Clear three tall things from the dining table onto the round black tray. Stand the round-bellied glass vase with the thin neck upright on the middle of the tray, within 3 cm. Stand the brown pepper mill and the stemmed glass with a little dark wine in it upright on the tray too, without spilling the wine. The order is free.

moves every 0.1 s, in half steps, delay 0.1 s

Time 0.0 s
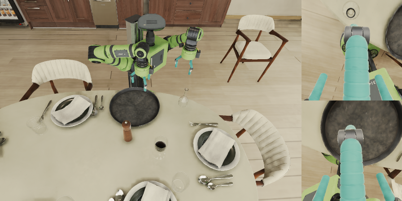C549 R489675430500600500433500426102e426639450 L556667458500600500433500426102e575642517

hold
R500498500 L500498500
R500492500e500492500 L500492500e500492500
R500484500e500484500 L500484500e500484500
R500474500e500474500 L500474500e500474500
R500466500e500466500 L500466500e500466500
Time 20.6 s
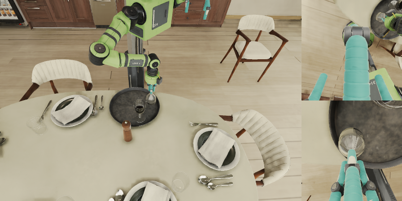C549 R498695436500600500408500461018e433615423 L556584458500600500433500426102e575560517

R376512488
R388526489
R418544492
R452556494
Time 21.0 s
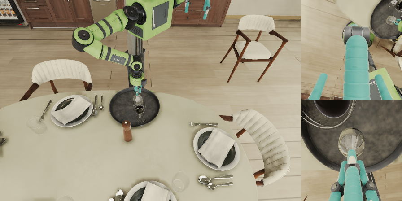C549 R478699434500600500408500462018e418605433 L555584458500600500433500426102e575560517

R480550497
R494536500
hold
R500506502
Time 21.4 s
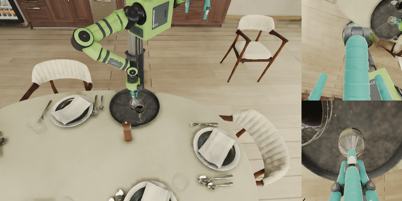C549 R475706433500600500408500461018e419607432 L556584458500600500433500426102e575560517

hold
hold
hold
R500502500500500500537
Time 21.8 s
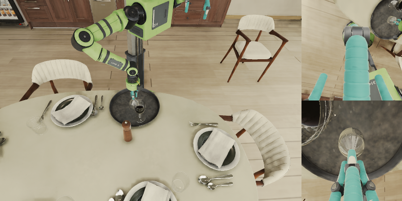C549 R475706433500600500408500462018e419607431 L556584458500600500433500426102e575560517

hold
hold
hold
hold
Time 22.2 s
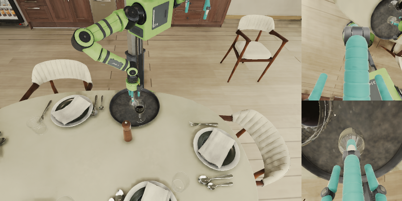C549 R475707434500600500408500462056e419607431 L556584458500600500433500426102e575560517

hold
R500496500
R500480500
R500458498
R500428496
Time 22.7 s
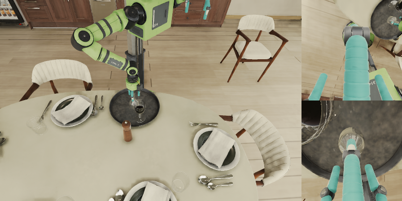C549 R475703433500600500408500461056e418606432 L556584458500600500433500426102e575560517

R499406488500500500504e466468536
R494408458
R491426424500500500508
R487454393
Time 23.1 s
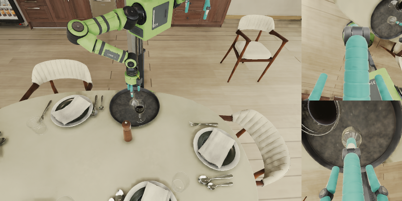C549 R474688427500600499408500461065e413600438 L556584459500600500433500426102e575560517

R486474375502500500504
R484484367
R486488367500500500504
R484488369
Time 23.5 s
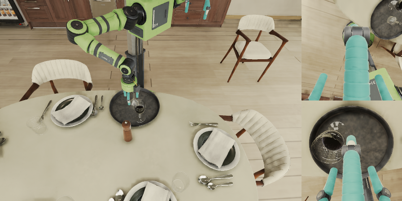C549 R472684405500600501408501461073e415602436 L556584458500600500433500426102e575560517

R486488371498500500504
R486488375
R487490385
R488492407
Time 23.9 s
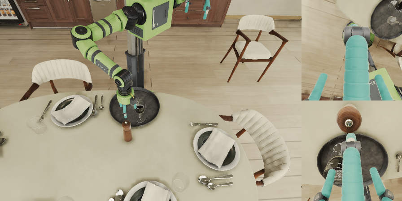C549 R469682382501600501408501461077e422606430 L556584458500600500433500426102e575560517

R493494436
R494496466498500502500
R499498486498500502504
hold
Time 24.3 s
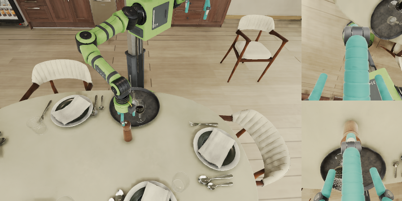C549 R468681374500600500408500461077e425608427 L556584458500600500433500426102e575560517

hold
R500500500500500500497
hold
hold
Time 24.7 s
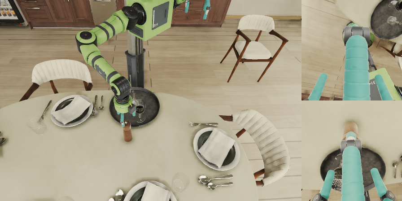C549 R469681374500600500408500461078e426608427 L556584458500600500433500426102e575560517

hold
R500518496
R500538494
R500568494
R500586496
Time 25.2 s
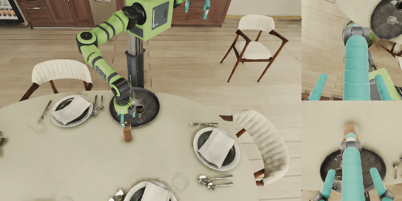C549 R469685373500600500408500461078e427610426 L556584458500600500433500426102e575560517

R500592498
R500582500
R500562500
R500542500
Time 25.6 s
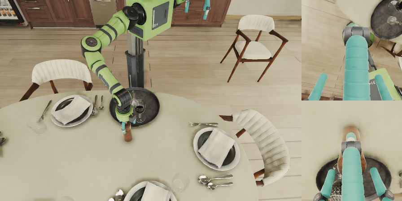C549 R469700373500600501408500461078e431615424 L556584458500600500433500426102e575560517

R500522500
hold
hold
R498500502500500500461
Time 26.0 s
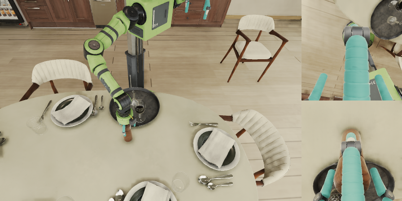C549 R469704373500600500408500461078e432616423 L556584458500600500433500426102e575560517

hold
hold
R500500500
hold
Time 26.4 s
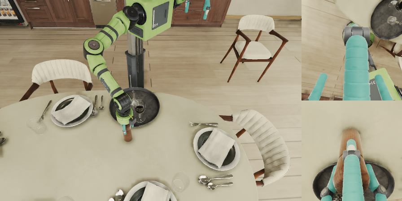C549 R468704373500600500408500461045e432615423 L556584458500600500433500426102e575560517

hold
R500498500
R500488500500500500490
R500472498
R502452498
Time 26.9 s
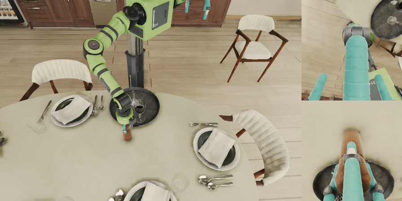C549 R468703373500600500408500461045e431615424 L556584458500600500433500426102e575560517

R500440500
R500442500
R500454502
R500474500
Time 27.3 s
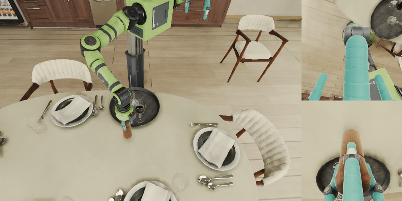C549 R468693373500600500408500461045e429612425 L556584458500600500433500426102e575560517

hold
R500498500
hold
hold
R495498518
